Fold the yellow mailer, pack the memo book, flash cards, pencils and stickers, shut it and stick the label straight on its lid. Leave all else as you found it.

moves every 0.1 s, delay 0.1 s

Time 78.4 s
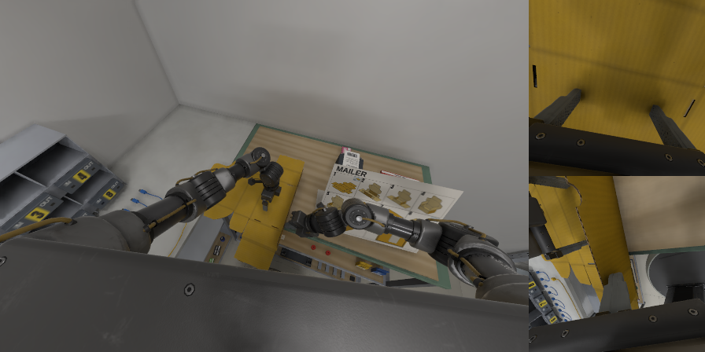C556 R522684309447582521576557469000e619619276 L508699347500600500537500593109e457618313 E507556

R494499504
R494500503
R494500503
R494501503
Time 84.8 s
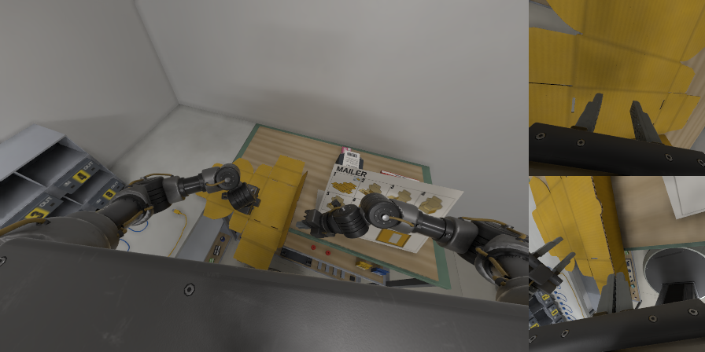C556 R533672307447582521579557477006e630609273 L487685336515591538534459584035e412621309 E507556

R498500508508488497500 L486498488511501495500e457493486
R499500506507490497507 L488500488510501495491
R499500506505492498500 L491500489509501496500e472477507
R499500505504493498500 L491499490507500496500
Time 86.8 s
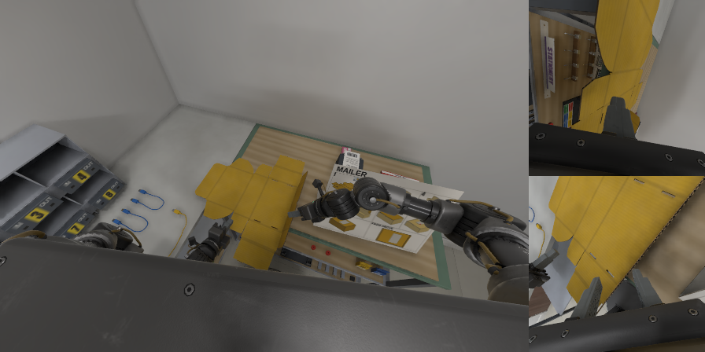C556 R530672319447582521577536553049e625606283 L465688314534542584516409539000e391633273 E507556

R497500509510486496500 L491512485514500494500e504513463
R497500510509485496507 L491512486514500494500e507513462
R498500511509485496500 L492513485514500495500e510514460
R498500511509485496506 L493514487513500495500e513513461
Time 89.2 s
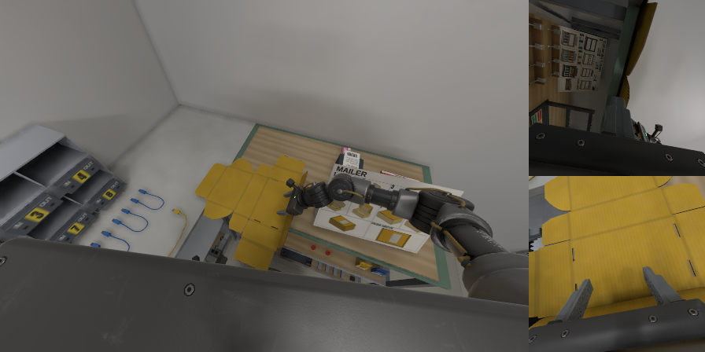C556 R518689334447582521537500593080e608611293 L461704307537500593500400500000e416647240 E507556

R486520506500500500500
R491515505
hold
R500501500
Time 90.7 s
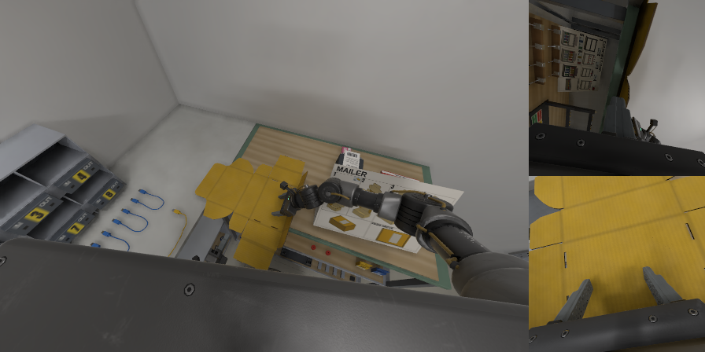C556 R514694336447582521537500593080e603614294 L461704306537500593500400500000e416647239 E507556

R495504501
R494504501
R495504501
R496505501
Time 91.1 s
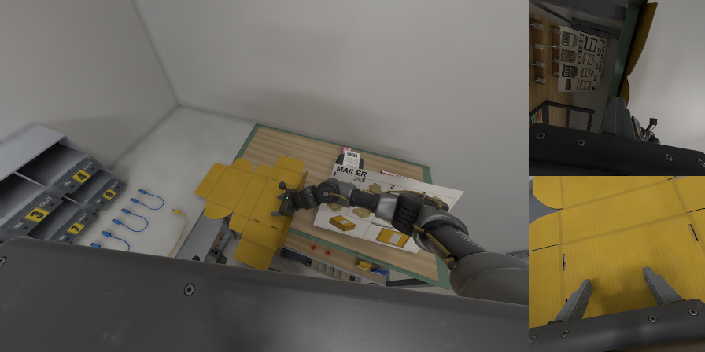C556 R512696336447582521537500593080e600616294 L461704306537500593500400500000e416647239 E507556

R498505500500499500500
R499505499
R500505500
R500505500
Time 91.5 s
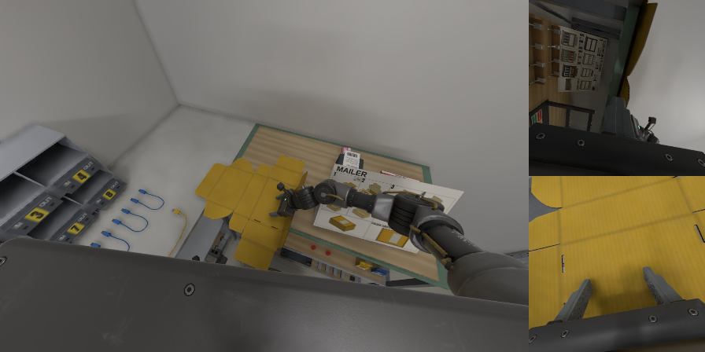C556 R511698336447582520536500593080e599616294 L461704306537500593500400500000e416647240 E507556

R500500500
hold
hold
hold
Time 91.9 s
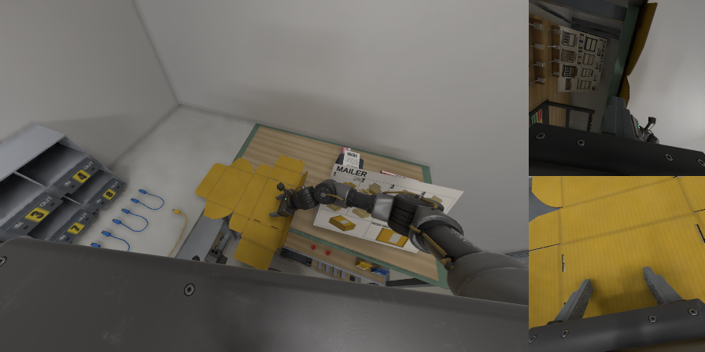C556 R512698336447582520536500593080e599616294 L461704306537500593500400500000e416647239 E507556

hold
hold
R500502500
R500504500
R500507500
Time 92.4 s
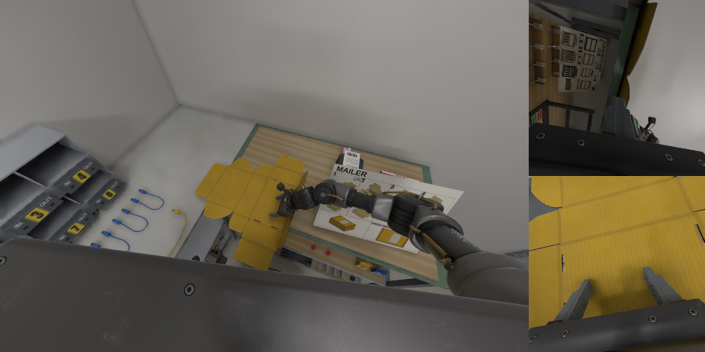C556 R511698336447582520536500593080e599616294 L461704307537500593500400500000e416647240 E507556

R500509500
hold
R500510500
hold
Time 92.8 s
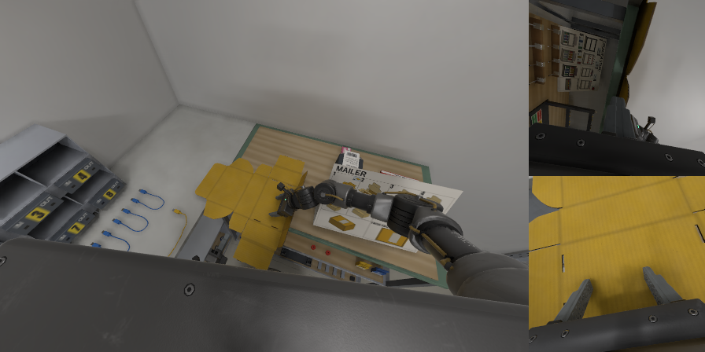C556 R511698337446582521536500593080e599617294 L461704307537500593500400500000e416647240 E507556

R500511500
hold
R500510500
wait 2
L500500503
L501500505
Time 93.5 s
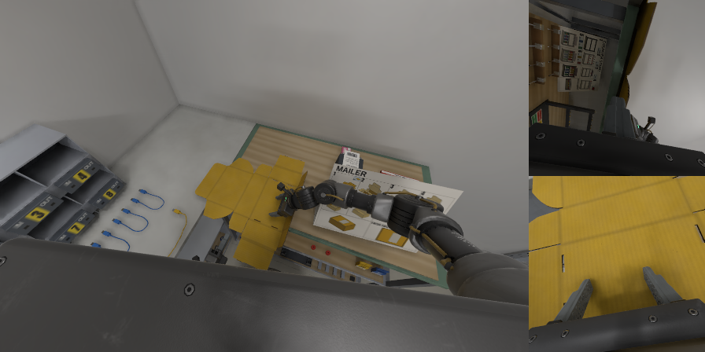C556 R511698337446582521536500593080e599617294 L461704307537500593500400500000e416647240 E507556

L502501507
L502501507
L502501507
L502501507
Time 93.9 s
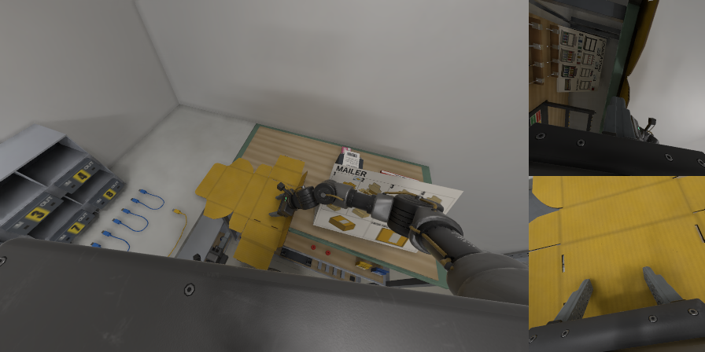C556 R511698337446582521536500593080e599617294 L461704309537499593500400499000e416647242 E507556

L502501508
L503501508e499500500
L503500508
L502500507
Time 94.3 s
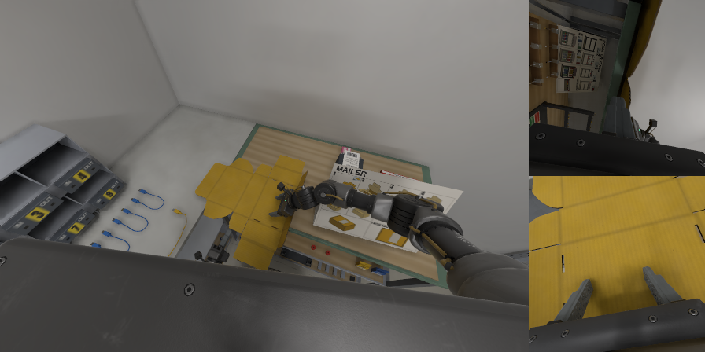C556 R511698337446582521536500593080e599617294 L463704312537500593500400500000e416647242 E507556

L502500508
L502501508
L502501508
L502501507
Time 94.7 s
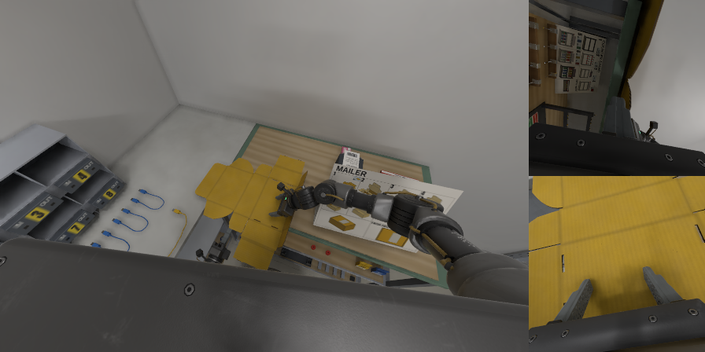C556 R511698337446582521536500593080e599617294 L463704314537499593500400499000e417647244 E507556

L503501507
L503501507e500500499
L502500507
L502500507
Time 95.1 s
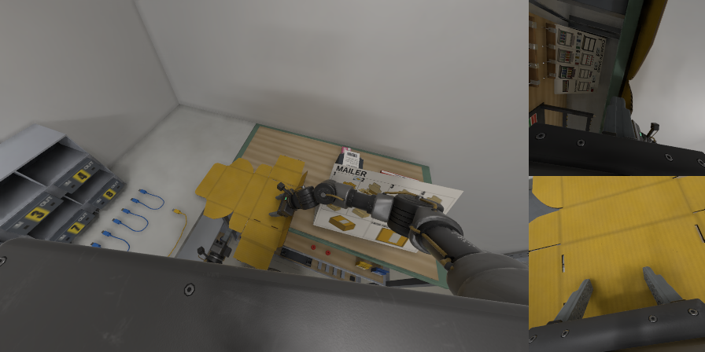C556 R511698337446582521536500593080e599617294 L464704316537500593500400500000e417647244 E507556

L502500508
L502501508
L502502507
L502502507
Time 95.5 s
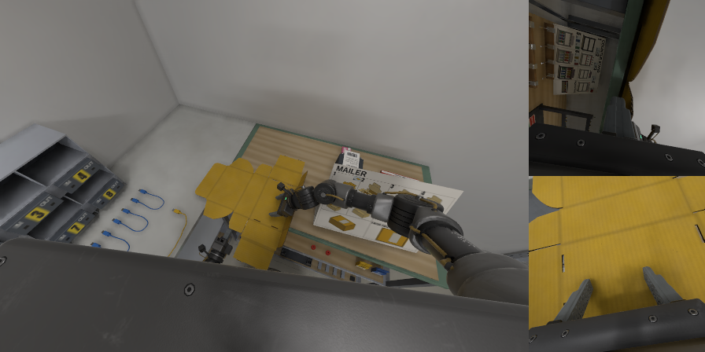C556 R511698337446582521536500593080e599617294 L465704319537499593500400499000e417647245 E507556

L502501507
L502501507e500499500
L502501507
L502501507
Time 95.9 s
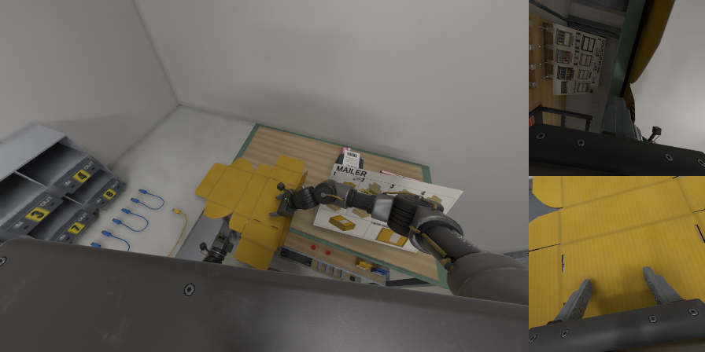C556 R511698337446582521536500593080e599617294 L466704321537499593500400499000e418648246 E507556

L502501507
L502501508
L502501508
R500511500 L502500508
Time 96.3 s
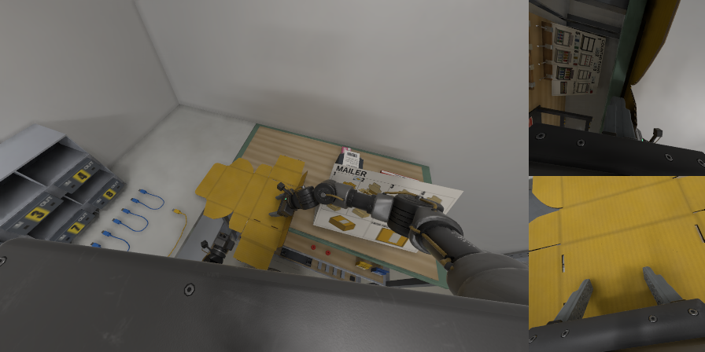C556 R511698337446582521536500593080e599617294 L467704323537499593500400499000e419648247 E507556

L503500508
L503500508
R500511500499500499500 L502501507
L502501507
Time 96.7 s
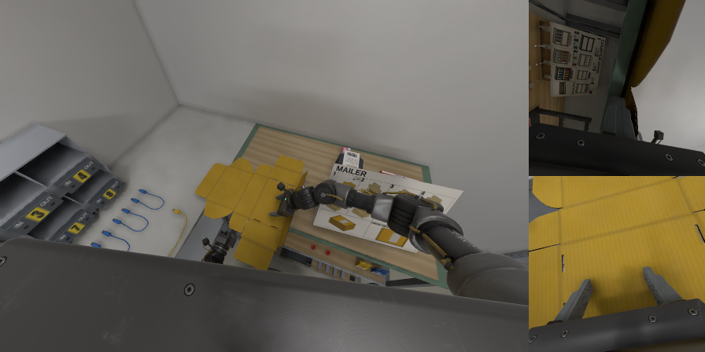C556 R511698337446582521536500593080e599617294 L468704326537499593500400499000e420648249 E507556

L502501507
L502500508
L502501508
L503501508
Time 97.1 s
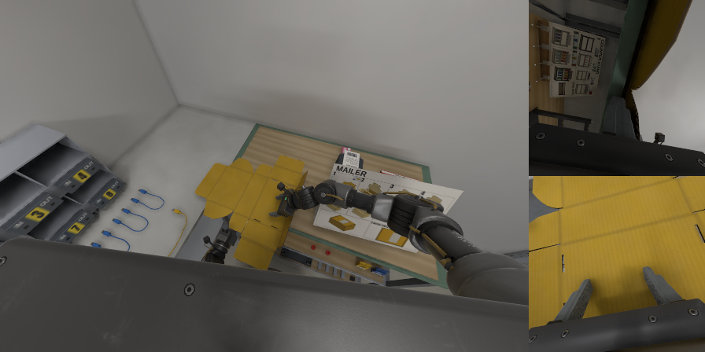C556 R511698337446582521536500593080e599617294 L469704328537499593500400499000e420648250 E507556

L503501507
L502500505
hold
L500501502
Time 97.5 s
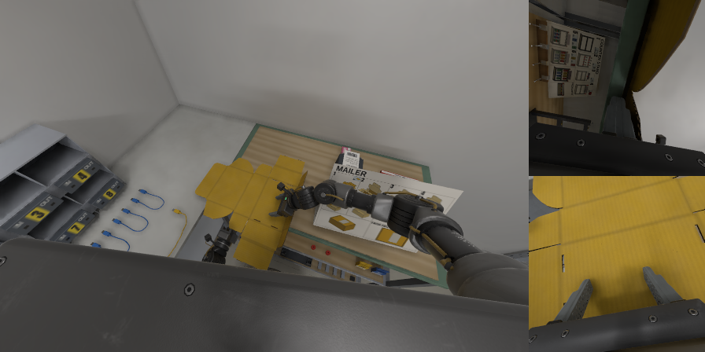C556 R511698337446582521536500593080e599617294 L469704330537499593500400499000e421648251 E507556

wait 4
L500502503
hold
hold
hold
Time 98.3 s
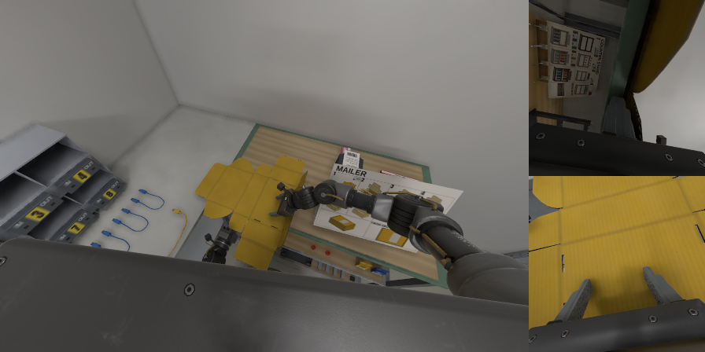C556 R511698337446582521536500593080e599617294 L470704330537499593500400499000e421648251 E507556

hold
L500499501
L500496501499499501500
L500495500
L499495500
L499495500
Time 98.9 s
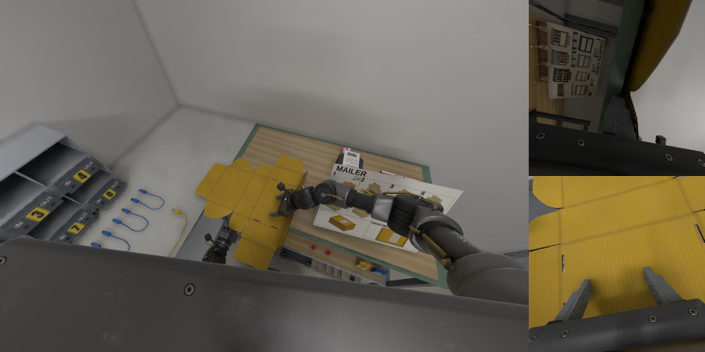C556 R511698337446582521536500593080e599617294 L470702330536501593501400500000e418647251 E507556

L499494501
L499494502
L499494502
L500493502
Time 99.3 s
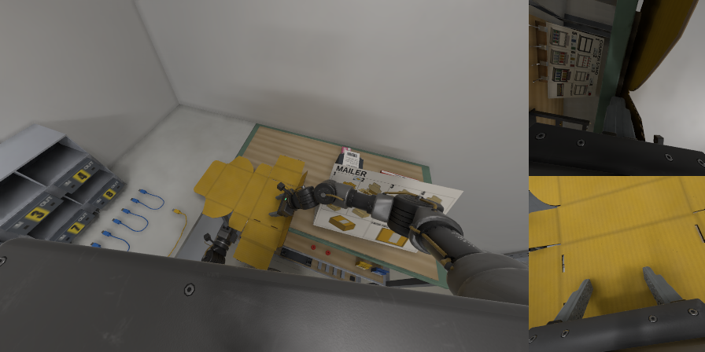C556 R511698337446582521536500593080e599617294 L469700330537501593501400501000e415647252 E507556

L500493502
L500493502
L499493502
L500491501502501499500
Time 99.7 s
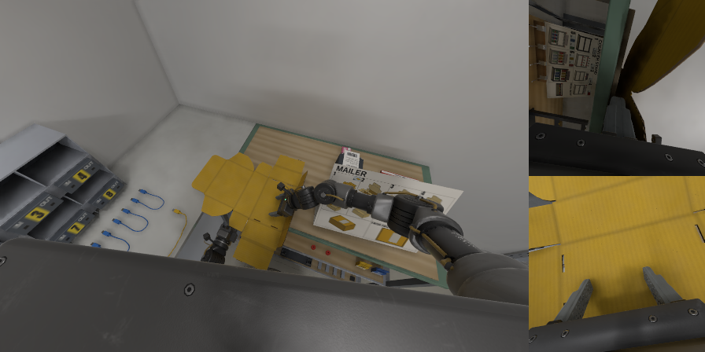C556 R511698337446582521536500593080e599617294 L470698329537501593501400501000e412646252 E507556

R501511499 L500491501504502498500
L501490501505503497500
R501511499 L501491501506503497500
L502490501506503498500
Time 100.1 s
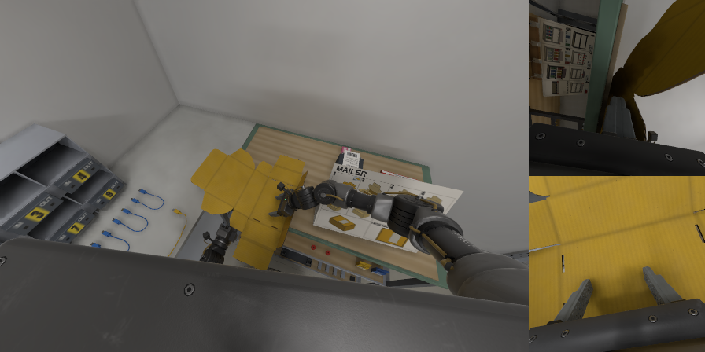C556 R511698337446582521537500593080e599617294 L470695329539497592500400497000e412646252 E507556

L502491500506504498500
L503491500505505498500
L503493500504505498500
L502494501503503498500
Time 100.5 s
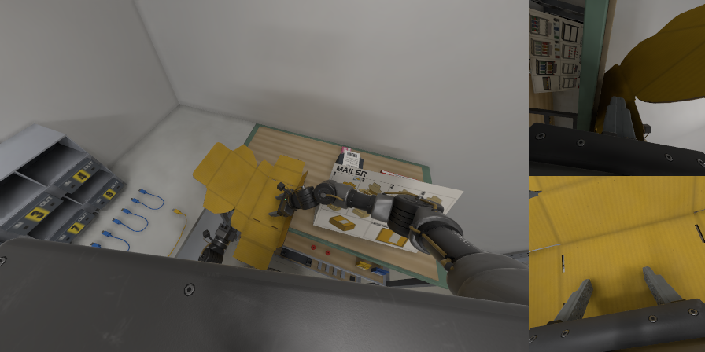C556 R511698337446582521537500593080e599617294 L471692329544490589498400491000e411646253 E507556

L501497501
hold
hold
hold
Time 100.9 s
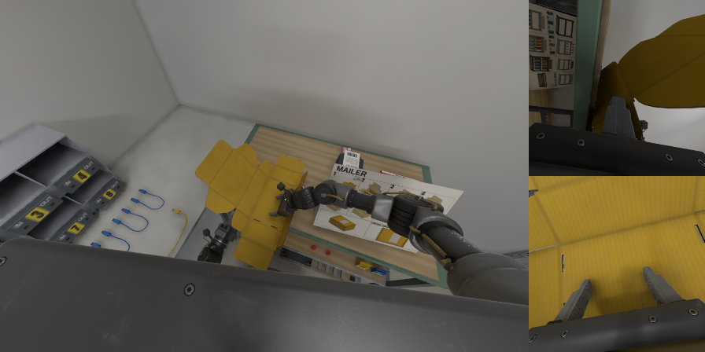C556 R511698337446582521537500593080e599617294 L472691329546488588496401489000e412646253 E507556

L501498500501502500500
L503496500502504499500
L505494499504507499500
L505494498504507499500
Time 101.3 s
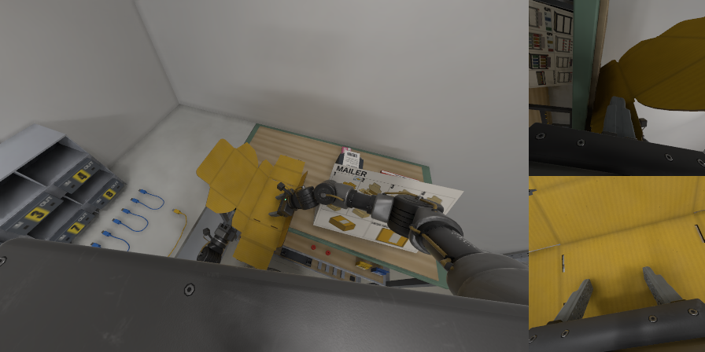C556 R511698337446582521537500593080e599617294 L473690328550486586495401487000e411645254 E507556

L505493498503508500500
L505493498502507500500
L505492498502508500500
L506494497501507500500
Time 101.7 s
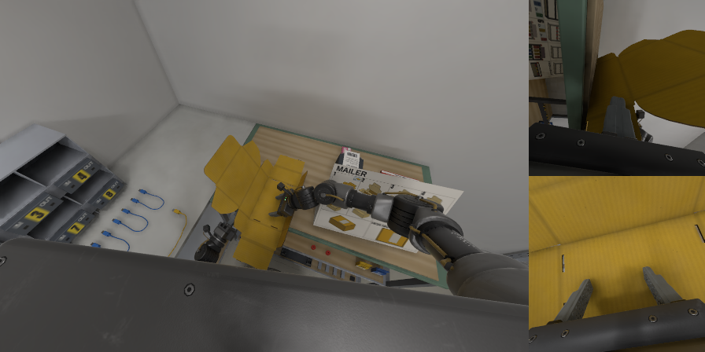C556 R511698337446582521536500593080e599617294 L475688328558484580495401484000e408644257 E507556

L506494497501508500500
L507495497500508501500
L506495497500508501500
L506495497499507501500
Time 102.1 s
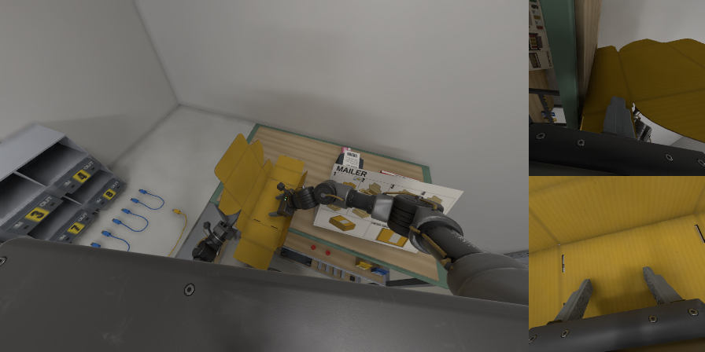C556 R511698337446582521536500593080e599617294 L477686327566485574495401485000e403642261 E507556

L506495497498507501500
L507496497497506501500
L506497498497505502500
L507498498496504502500
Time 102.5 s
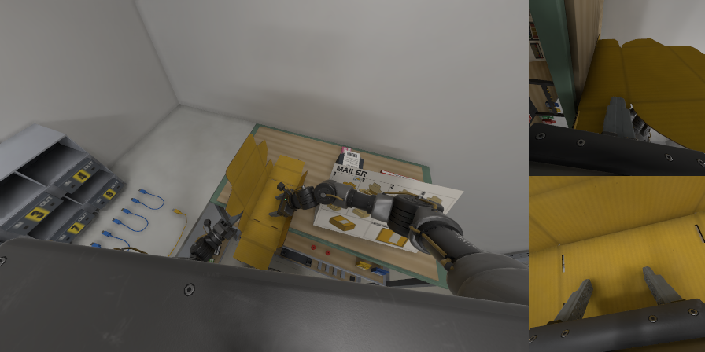C556 R511698337446582521536500593080e599617294 L479684326571489569496401488000e398639265 E507556

L507498498496504502500
L508499498495504501500
L507499499495503502500
L508499498495503502500
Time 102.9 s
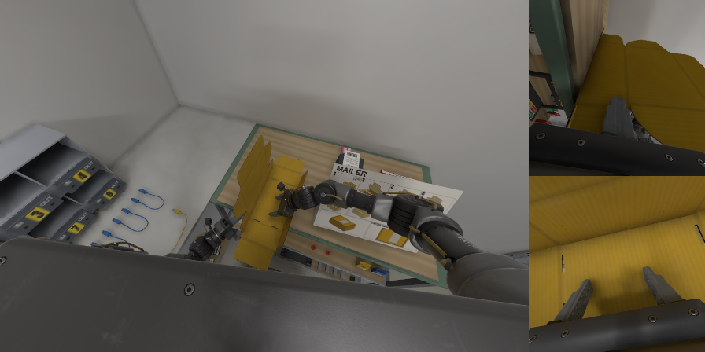C556 R511698337446582521536500593080e599617294 L481684325574495567498400494000e394636268 E507556

L508500498495503502500
L508501499494502502500
L508501498493502503500
L506501498495502502500
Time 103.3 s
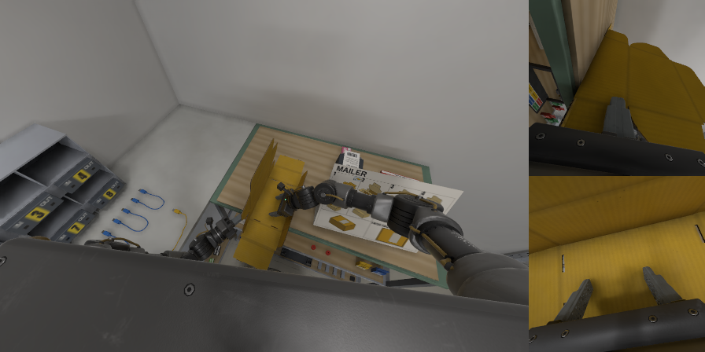C556 R511698337446582521536500593080e599617294 L483683324576502565501400502000e391634270 E507556

hold
L502501500499501500500
L502501500
hold
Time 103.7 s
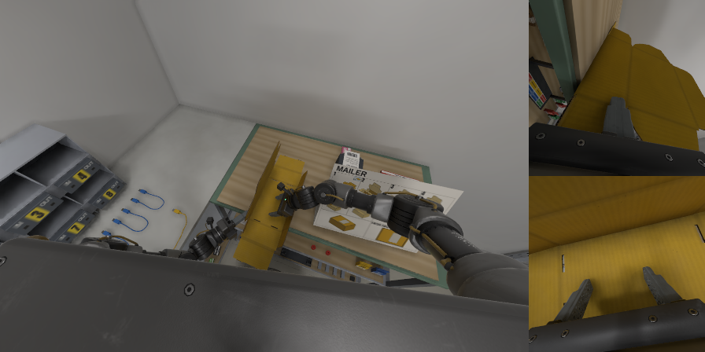C556 R511698337446582521536500593080e599617294 L484683324576504564502400503000e390633271 E507556

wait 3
L503501500498501500500
L505501500497501501500
L507501500495501502500
L508501500495501502500
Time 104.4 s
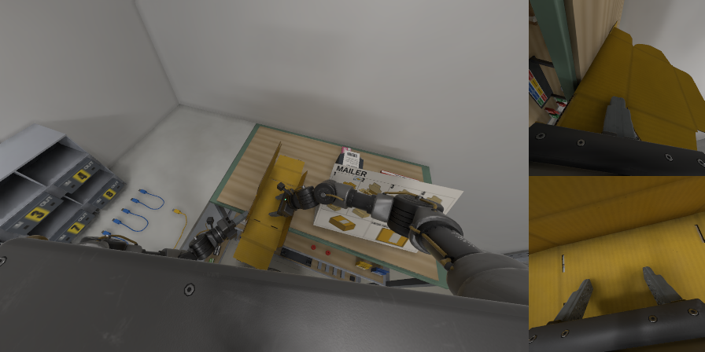C556 R511698337446582521536500593080e599617294 L485683323577506564503400506000e390632272 E507556

L508501500494501502500
L509501500494501502500
L509501500494501502500
L509501500494501502500
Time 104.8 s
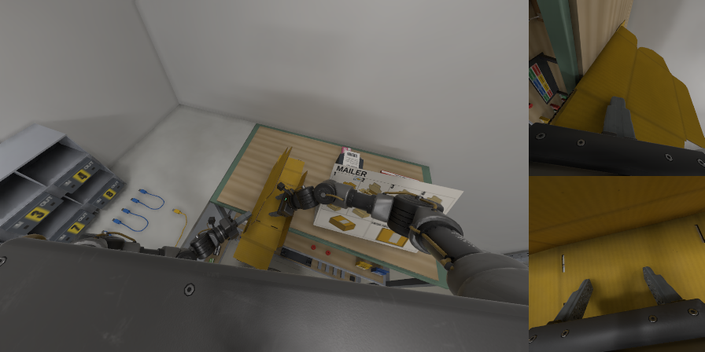C556 R511698337446582521536500593080e599617294 L487683323577513563506401513000e388631274 E507556

L508502499493500503500
L508503499493500503500
L508503498493499503500
L508504498493499502500
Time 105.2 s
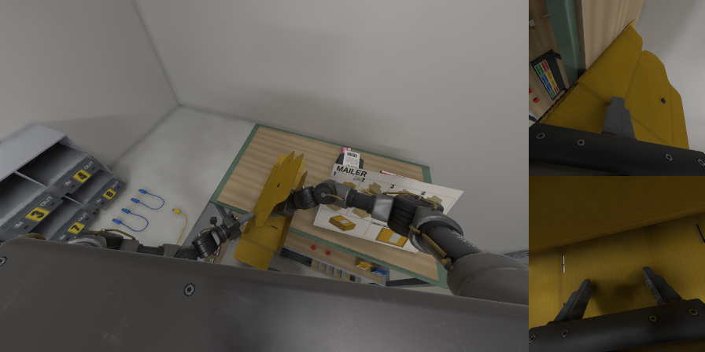C556 R511698337446582521536500593080e599617294 L489684322576521561510403521000e388630275 E507556

L508504498493499502500
L507504499493499503500e503499506
L507504499493498503500
L507504498494498503500
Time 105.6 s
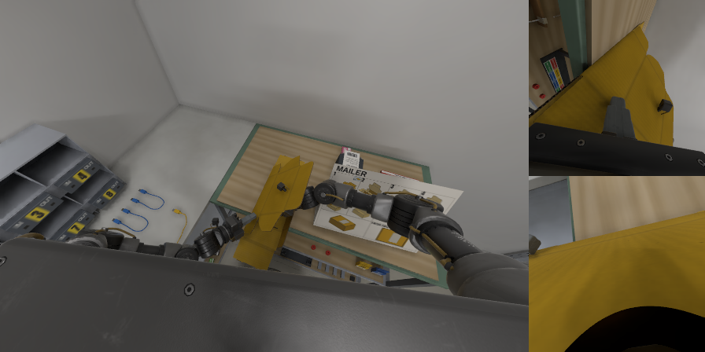C556 R511698337446582521536500593080e599617294 L491685321574529561513405530000e388630277 E507556

L507505498494498503500
L507505498494498503500
L507505498494498503500
L508505498495498503500
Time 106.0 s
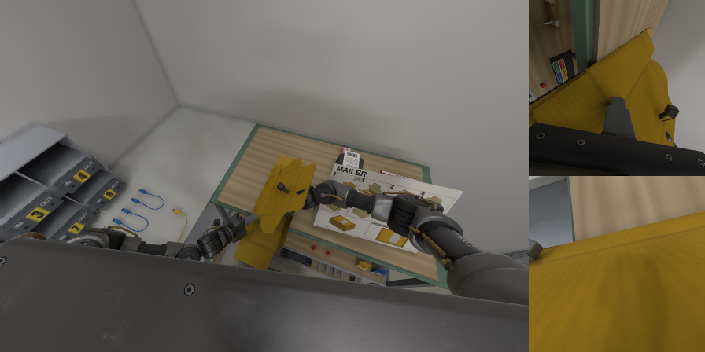C556 R512698337446582521536500593080e600617294 L493686321570536561515408537000e390631277 E507556

L507504498496499502500
hold
L501500502500500500500
hold
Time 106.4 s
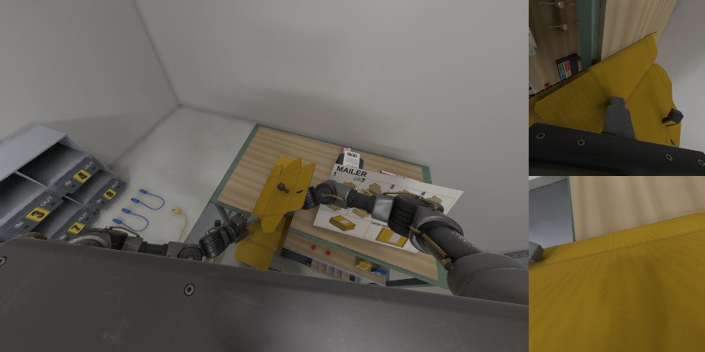C556 R512698337446582520536500593080e600617294 L494686321568540562517410540000e390631277 E507556

L501501501
hold
hold
hold
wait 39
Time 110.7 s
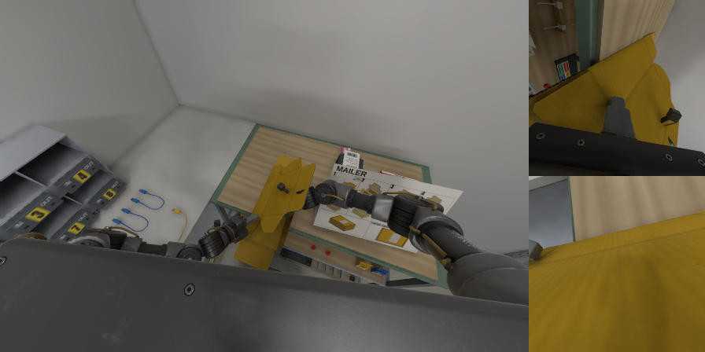C556 R512698337446581520535500594080e599617294 L493686321568539562516410540000e390631277 E507556

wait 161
L500501502502502498500
L498500502505504496500
L496498502507505495500
L494499502507505496500
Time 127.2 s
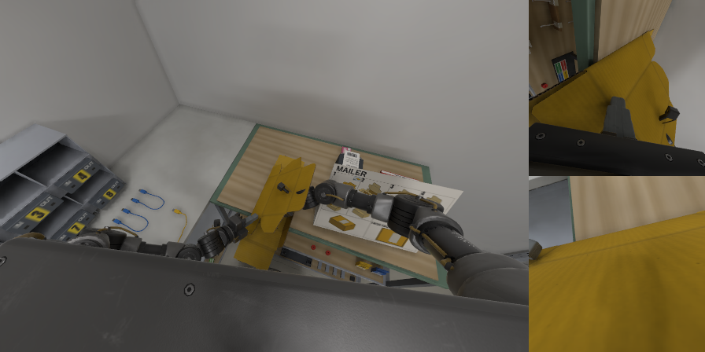C556 R511698337446581520535500594080e599617294 L492685321571534562514407535000e389630276 E507556

L493499503508504496500
L492499505509503496500
L491499505509502496500
L491499506509501496500
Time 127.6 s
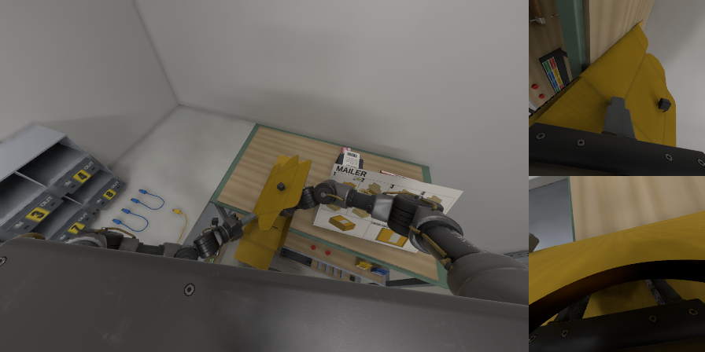C556 R511698337446582520535500594080e599617294 L490684322576523561510403523000e388630275 E507556

L491500505509500496500
L491500506510500496500
L490501506510499496500
L489501506510499496500
